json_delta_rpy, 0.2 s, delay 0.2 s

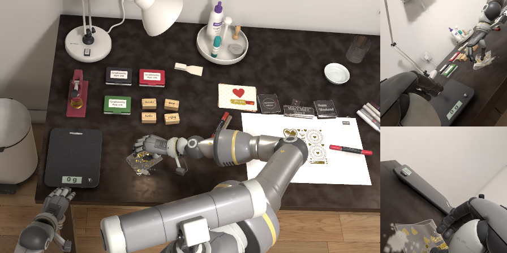R 605 -287 778, 40 25 -88, 75 46 47, 20, tips 12 24 103, 18 57 106, 3 58 105, -10 58 102, -23 60 92. L 579 41 884, 18 -33 -93, -44 82 -37, 81, tips 13 10 103, 18 -89 104, 3 -89 105, -11 -90 102, -24 -88 86. Camera -20 426 2360, 31 -48 -82, -72 -68 12

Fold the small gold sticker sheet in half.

{"right": {"position": {"x": 0.4, "y": 1.7, "z": -1.3}, "rotation": {"roll": -0.7, "pitch": 2.5, "yaw": 0.0}, "grip": 0.37, "thumb": {"thumb_x": 0.2, "thumb_y": -1.0, "thumb_z": -0.1}}, "left": {"position": {"x": 0.0, "y": -0.1, "z": 0.0}}}
